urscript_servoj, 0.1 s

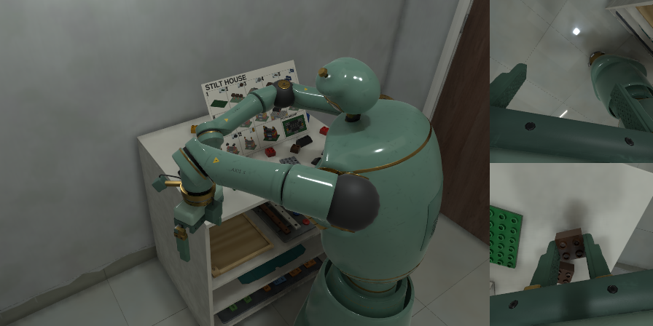R joints 116 -13 -105 62 -103 96 -137, 536 118 43, -2 -2 -100, -3 100 -2, 31. L joints 50 141 -27 120 164 -98 31, 327 467 255, 0 0 -100, 0 -100 0, 110. Torso joints 145. Base. Camera -47 945 926, 39 -69 -61, -86 -50 2
servoj([2.0322, -0.2350, -1.8411, 1.0880, -1.8048, 1.6692, -2.3946]) # right
rq_move(184) # right
servoj([0.8683, 2.4591, -0.4649, 2.0884, 2.8598, -1.7140, 0.5338]) # left
rq_move(0) # left
set_torso([0.145])
set_base([0.000, 0.000, 0.0000])

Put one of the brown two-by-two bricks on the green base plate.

servoj([2.0559, -0.1553, -1.8396, 1.1739, -1.7921, 1.7104, -2.2666]) # right
rq_move(255) # right
set_base([0.000, 0.000, 0.0003])
